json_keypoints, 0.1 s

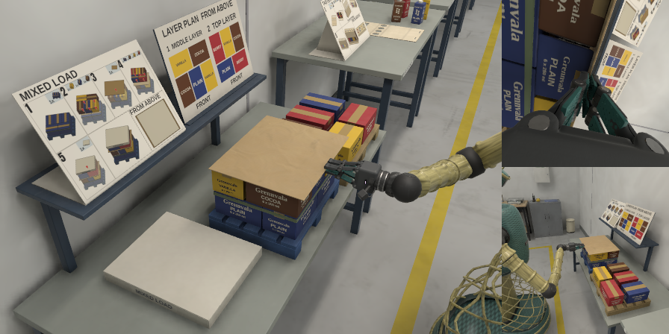R 660 280 245, 97 23 0, 0 0 100, 2. Base. Camera 65 1311 1040, 55 -61 -56, -74 -67 0
{"arm": {"points": [542.9, 252.2, 244.9, 659.7, 279.8, 233.9, 659.6, 279.8, 256.2]}, "base": [0.0, 0.0, 0.000]}

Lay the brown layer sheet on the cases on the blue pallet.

{"arm": {"points": [550.8, 253.8, 243.0, 667.6, 281.4, 232.9, 667.6, 281.4, 252.9]}}
